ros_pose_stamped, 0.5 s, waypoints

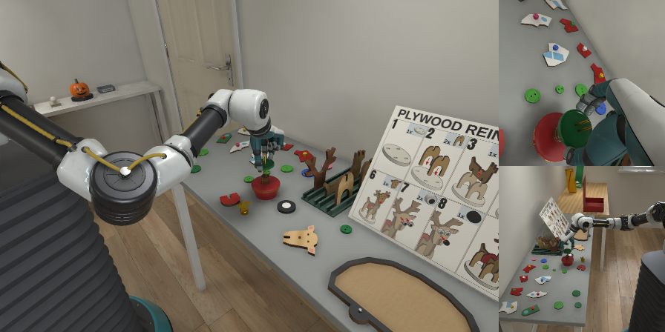R 485 -480 894, 0 -1 -100, 98 19 0, 54, tips 14 11 124, 23 79 125, 6 80 125, -10 40 63, -21 39 57. Base. Camera -139 -858 1297, 72 49 -50, 53 -85 -8
pose: {position: {x: 0.4851, y: -0.4801, z: 0.8939}, orientation: {x: 0.636, y: 0.772, z: -0.002, w: 0.003}}
gripper: {position: 0.0540}
thumb: {thumb_x: 0.0145, thumb_y: 0.0107, thumb_z: 0.1243}
index: {index_x: 0.0235, index_y: 0.0794, index_z: 0.1253}
middle: {middle_x: 0.0061, middle_y: 0.0799, middle_z: 0.1251}
ring: {ring_x: -0.0095, ring_y: 0.0402, ring_z: 0.0630}
little: {little_x: -0.0208, little_y: 0.0393, little_z: 0.0572}
base: {forward: 0.0000, left: 0.0000, turn_left: 0.000}

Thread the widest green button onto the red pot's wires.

pose: {position: {x: 0.4852, y: -0.4799, z: 0.8592}, orientation: {x: 0.636, y: 0.772, z: -0.002, w: 0.005}}
gripper: {position: 0.0565}
thumb: {thumb_x: 0.0145, thumb_y: 0.0086, thumb_z: 0.1243}
index: {index_x: 0.0235, index_y: 0.0815, index_z: 0.1254}
middle: {middle_x: 0.0060, middle_y: 0.0824, middle_z: 0.1251}
ring: {ring_x: -0.0096, ring_y: 0.0403, ring_z: 0.0634}
little: {little_x: -0.0210, little_y: 0.0393, little_z: 0.0578}
base: {forward: -0.0001, left: 0.0001, turn_left: 0.000}
